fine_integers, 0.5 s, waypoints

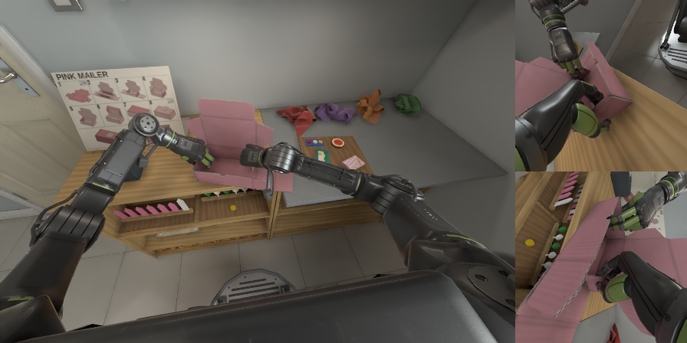R 527 -60 43, 57 -23 -79, 38 93 0, 0, tips 14 44 121, 22 57 124, 1 55 123, -10 43 56, -22 42 51. L 549 143 42, 25 -8 -97, 29 96 0, 32, tips 15 -24 124, 24 -70 125, 6 -71 125, -10 -40 66, -21 -39 59. Base. Head -8 52. Camera 98 -10 542, 61 -9 -79, -14 -99 0
52698,-5973,4341,4798,24407,-1655,0,1437,4442,12063,2228,5674,12419,112,5460,12295,-999,4326,5562,-2162,4163,5109,54861,14255,4244,4167,28495,-617,3217,1534,-2373,12366,2365,-7042,12493,623,-7139,12461,-963,-4048,6556,-2141,-3895,5939,0,0,0,-1410,9060

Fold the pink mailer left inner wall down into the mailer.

52655,-6009,4361,4795,24389,-1673,0,1764,7451,10259,1985,3959,11578,533,3968,11430,-1013,4357,5532,-2121,4116,5148,54819,14286,3575,4144,28507,-612,910,1524,-3343,12425,2378,-5670,12544,625,-5726,12513,-972,-4096,6495,-2118,-3895,6000,10,15,-2,-1409,9058
